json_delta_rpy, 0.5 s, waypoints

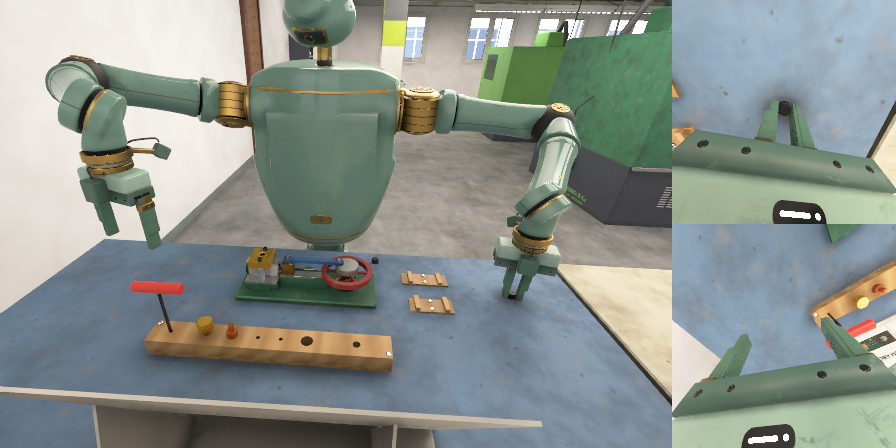R 471 -302 180, 0 0 -100, 34 94 0, 98. L 362 444 14, 0 0 -100, 27 96 0, 17. Base. Camera 953 88 473, -88 -5 -46, -7 100 2

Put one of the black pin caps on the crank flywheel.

{"right": {"position": {"x": 0.4, "y": 0.8, "z": 0.1}}, "left": {"position": {"x": 2.7, "y": -39.9, "z": 40.0}, "rotation": {"roll": 0.0, "pitch": -0.2, "yaw": -7.9}, "grip": 0.08}, "base": {"forward": 0.0, "left": -0.1, "turn_left": 0.0}}
